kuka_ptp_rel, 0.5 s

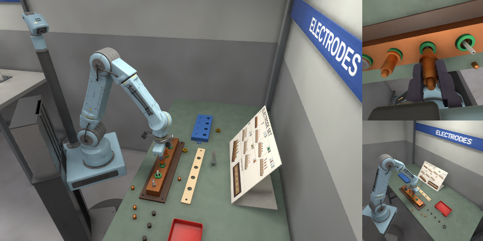R joints 29 17 -12 126 -5 43 -22, 354 -239 976, 0 0 -100, -56 -83 0, 19. Torso joints 514. Base. Camera 129 -1042 1734, 31 77 -56, 92 -38 -1

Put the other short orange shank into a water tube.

PTP_REL {A1 0.76, A2 3.31, A3 0.78, A4 1.72, A5 3.10, A6 -5.81, A7 0.22}
GRIP(0.0)
